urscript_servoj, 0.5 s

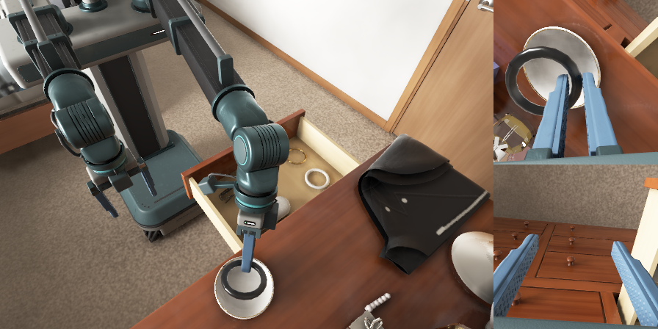R joints 2 96 96 0 -90 -2, 644 -191 195, 0 0 -100, 0 100 0, 80. L joints -12 187 223 13 -71 53, 906 -70 213, 26 -28 -92, -63 68 -38, 14. Torso joints 701. Camera 1051 -185 744, -49 37 -79, 60 80 1
servoj([0.0354, 0.096, 0.096, -0.0004, -1.5711, -0.0355]) # right
rq_move(0) # right
servoj([-0.2148, 0.187, 0.223, 0.2344, -1.2479, 0.9215]) # left
rq_move(209) # left
set_torso([0.701])

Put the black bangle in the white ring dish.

servoj([-0.2240, 0.192, 0.227, 0.2135, -1.2617, 0.9339]) # left
rq_move(254) # left
